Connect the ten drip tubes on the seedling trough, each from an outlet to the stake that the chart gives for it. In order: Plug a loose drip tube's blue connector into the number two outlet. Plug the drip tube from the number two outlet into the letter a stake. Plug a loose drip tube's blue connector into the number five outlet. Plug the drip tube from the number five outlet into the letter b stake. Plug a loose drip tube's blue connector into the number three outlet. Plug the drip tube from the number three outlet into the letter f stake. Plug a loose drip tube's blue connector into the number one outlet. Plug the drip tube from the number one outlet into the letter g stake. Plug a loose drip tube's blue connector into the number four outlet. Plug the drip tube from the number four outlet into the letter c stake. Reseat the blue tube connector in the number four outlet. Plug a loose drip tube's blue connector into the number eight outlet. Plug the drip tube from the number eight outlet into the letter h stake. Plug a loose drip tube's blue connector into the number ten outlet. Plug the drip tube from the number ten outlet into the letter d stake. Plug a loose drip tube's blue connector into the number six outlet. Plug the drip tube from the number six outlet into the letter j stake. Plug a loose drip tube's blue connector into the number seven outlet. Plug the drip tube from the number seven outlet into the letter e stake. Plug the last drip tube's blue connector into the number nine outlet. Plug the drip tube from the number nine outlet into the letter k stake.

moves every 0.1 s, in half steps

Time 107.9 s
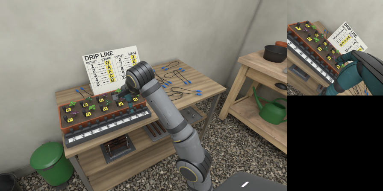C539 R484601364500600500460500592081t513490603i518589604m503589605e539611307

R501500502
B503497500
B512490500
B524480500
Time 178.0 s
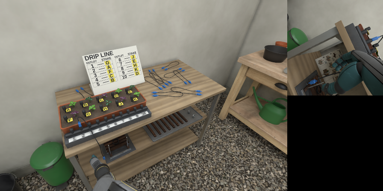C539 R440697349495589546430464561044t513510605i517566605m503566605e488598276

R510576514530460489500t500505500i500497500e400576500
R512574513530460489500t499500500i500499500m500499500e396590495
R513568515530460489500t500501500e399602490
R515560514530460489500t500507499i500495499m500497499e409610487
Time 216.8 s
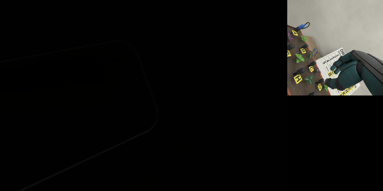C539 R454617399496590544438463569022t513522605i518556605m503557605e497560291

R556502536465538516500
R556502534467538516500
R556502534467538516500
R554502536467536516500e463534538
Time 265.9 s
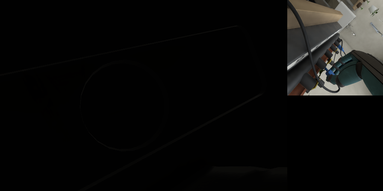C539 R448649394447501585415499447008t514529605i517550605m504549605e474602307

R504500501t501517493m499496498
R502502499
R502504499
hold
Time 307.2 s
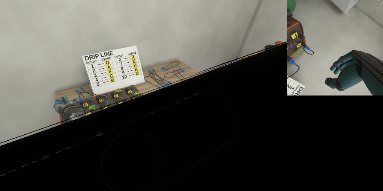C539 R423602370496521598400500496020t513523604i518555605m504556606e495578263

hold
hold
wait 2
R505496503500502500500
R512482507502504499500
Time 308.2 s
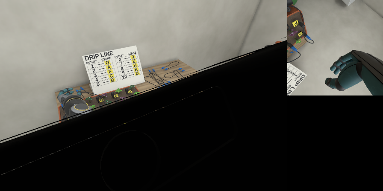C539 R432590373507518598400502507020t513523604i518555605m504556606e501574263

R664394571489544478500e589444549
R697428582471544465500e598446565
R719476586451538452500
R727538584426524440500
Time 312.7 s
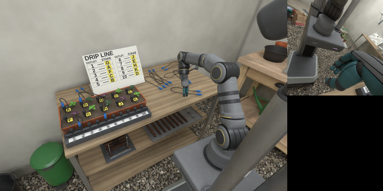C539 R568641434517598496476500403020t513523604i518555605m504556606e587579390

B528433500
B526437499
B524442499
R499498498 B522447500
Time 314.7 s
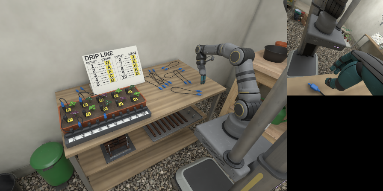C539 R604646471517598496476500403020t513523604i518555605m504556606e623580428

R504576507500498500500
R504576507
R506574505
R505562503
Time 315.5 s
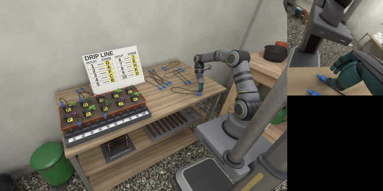C539 R605663472517599496477500403020t513523604i518555605m504556606e623585433

hold
hold
R500504500500498500500
R499508498
R499514498500496500500
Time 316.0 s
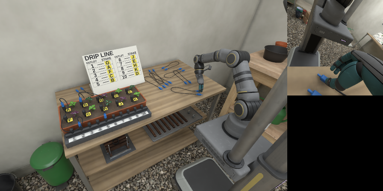C539 R605664472517599496477500403020t513523604i518555605m504556606e623586433

R499520496
R499524496500496500500
R499526496499496498500
R499522496499496498500
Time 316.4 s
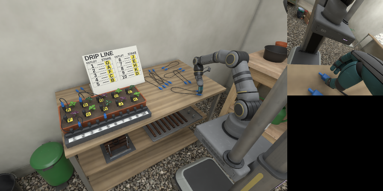C539 R604668471517598496479500402020t513523604i518555605m504556606e623587434

R499518498500496500500
R499512498
hold
hold
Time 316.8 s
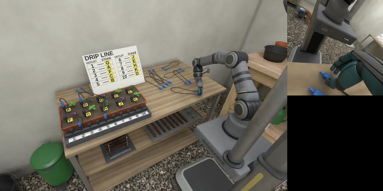C539 R604670471517598496481500402020t513523604i518555605m504556606e622587435

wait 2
R502500501
R502502501
R503504503499500498500
R502508501
R502510501
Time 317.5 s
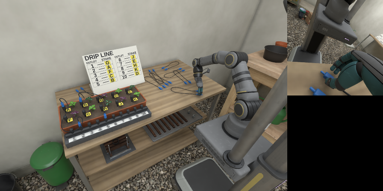C539 R605671471517598496481500402020t513523604i518555605m504556606e622588435

R502510499
R500508500
R500508500
R500506500
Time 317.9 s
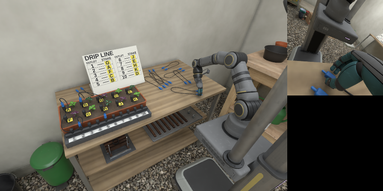C539 R605672471518598496481500402020t513523604i518555605m504556606e622588435

R500506500
hold
R502504499
R502504499
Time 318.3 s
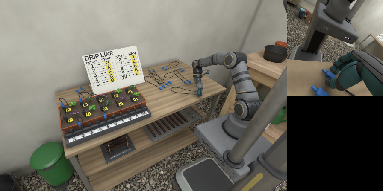C539 R605673471518598496481500402020t513523604i518555605m504556606e622589436

R502504501
R501504502
R501504502
R500500500
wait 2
Rm499500500
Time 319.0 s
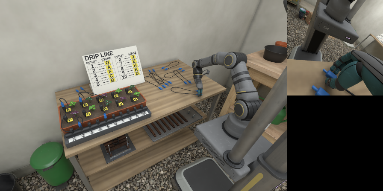C539 R605673471518598496481500402020t513523604i518555605m504556605e622589436

R501500502
hold
Ri500499500m500499500
Rt500504500i500495500m500495500
hold
Ri500494500m500495500
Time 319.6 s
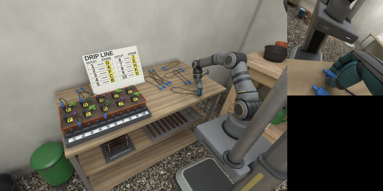C539 R605673471518598496481500402013t513526604i518551606m503552605e622589436

Rt500503500i500494500m501495500
Rt500503500i500494500m501495500
Rt500499500i500499499m500497500
Rt500506498i500495498m500499499
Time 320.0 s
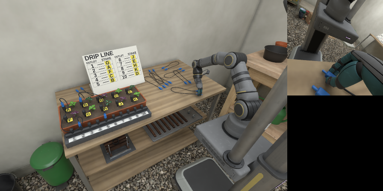C539 R605673471518598496481500402010t513525605i518548606m504548606e622589436

Rt501513496i499492497m500497498
Rt502518494i499490496m500496497
hold
Ri500489496m500495498
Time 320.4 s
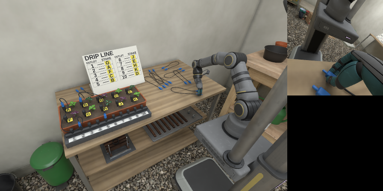C539 R605673471518598496481500402008t513527604i517548605m503548605e622589436

hold
hold
R502488499
R502472499
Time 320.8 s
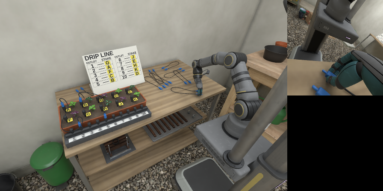C539 R605673471518598496481500402008t513527604i519547606m503548605e622589436

R502444499
R500418500501500502500
R494400502507504508500
R487396504514508519500
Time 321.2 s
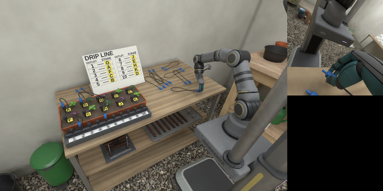C539 R604661471516599498480501402008t513527604i519547606m503549605e623585432

R478400504519512528500
R473408506523516535500
R470414505526516538500
R472416504526518540500
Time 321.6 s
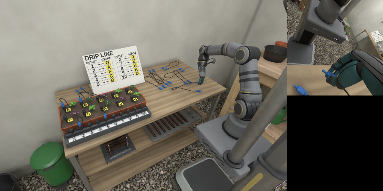C539 R600647472499600509472509404008t513527604i519547606m503549605e626576424

R471418502527518542500
R469420501527518542500
R468422503526516540500
R468422503528516540500
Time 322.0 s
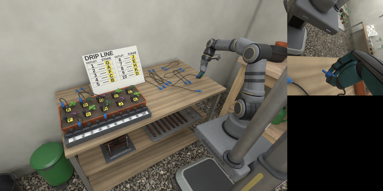C539 R594635473480595524461515409008t513527604i519547606m503549605e629570414

R468422505528518540500
R470420503527518542500
R469408501527518542500
R470392498527518542500
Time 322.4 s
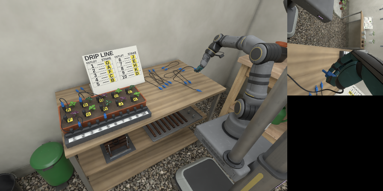C539 R590625474465586538451518415008t513527604i519547606m503549605e630565404

R472374496526518540500
R471364492526516540500
R471358492526516540500
R471358492528516540500
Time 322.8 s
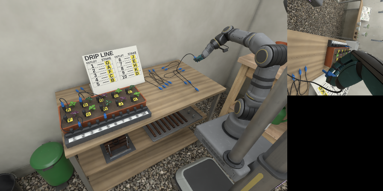C539 R584602473452569554438518423008t513527604i519547606m503549605e628563393

R471364492526516538500
R473374493525516536500
R476392495522512531500
R478412496518510526500
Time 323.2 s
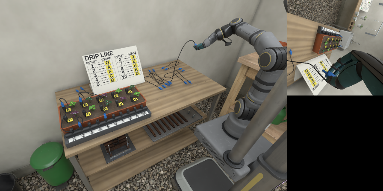C539 R580583473446552566429515431008t513527604i519547606m503549605e627562384

R482438497512506519500
hold
hold
hold
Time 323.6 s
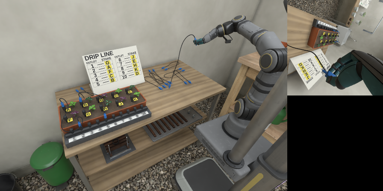C539 R578577472444546569427513433008t513527604i519547606m503549605e626562382

hold
hold
hold
hold
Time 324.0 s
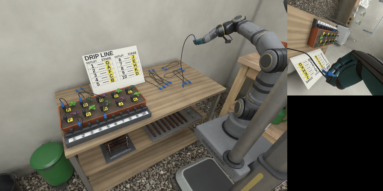C539 R578577472444546569427513433008t513527604i519547606m503549605e626562382

R501500504
Rt503516494i498489495
hold
hold
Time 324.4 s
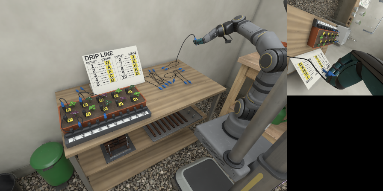C539 R578577473444546569427513433008t513528604i518548605m503548605e626562382

hold
hold
hold
hold
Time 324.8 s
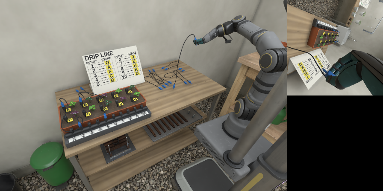C539 R578577473444546569427513433008t514528604i517548605m503548605e626562382

hold
hold
hold
Rt501515495
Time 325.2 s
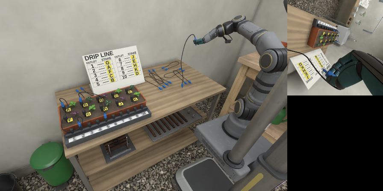C539 R578577473444546569427513433008t514528604i517548605m503548605e626562382

hold
hold
hold
hold
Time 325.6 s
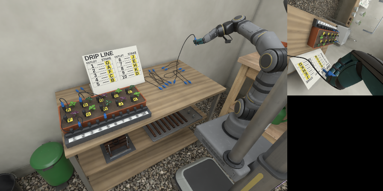C539 R578577473444546569427513433008t514527604i517548605m503548605e626562382

hold
hold
hold
hold
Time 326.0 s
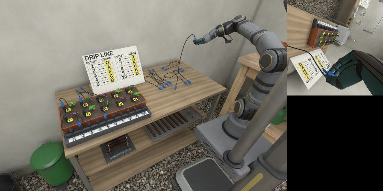C539 R578577473444546569427513433008t513527604i517548605m503548605e626562382

hold
hold
hold
hold
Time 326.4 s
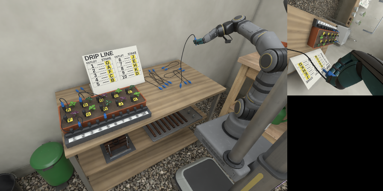C539 R578577473444546569427513433008t513527604i517548605m503548605e626562382

hold
hold
hold
hold
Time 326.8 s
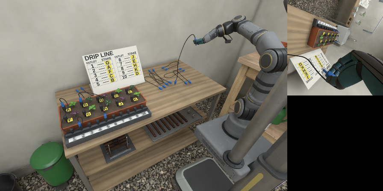C539 R578577473444546569427513433008t513527604i517548605m503548605e626562382

hold
hold
hold
hold
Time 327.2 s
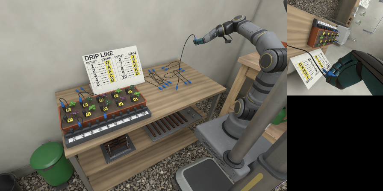C539 R578577473444546569427513433008t513527604i517548605m503548605e626562382

hold
hold
hold
Rt500515495
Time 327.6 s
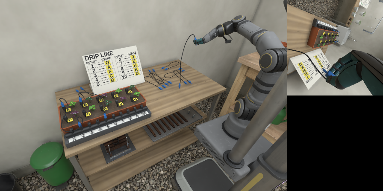C539 R578577473444546569427513433008t513527604i517548605m503548605e626562382

hold
hold
hold
hold
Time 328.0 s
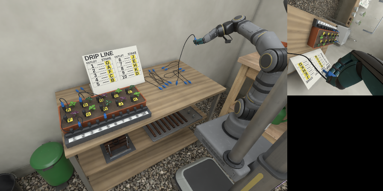C539 R578577473444546569427513433008t513527604i517548605m503548605e626562382

hold
hold
hold
hold
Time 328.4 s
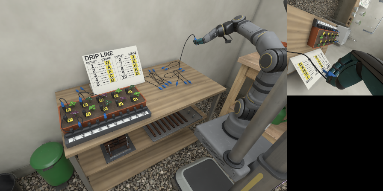C539 R578577473444546569427513433008t513527604i517548605m503548605e626562382

hold
hold
hold
hold
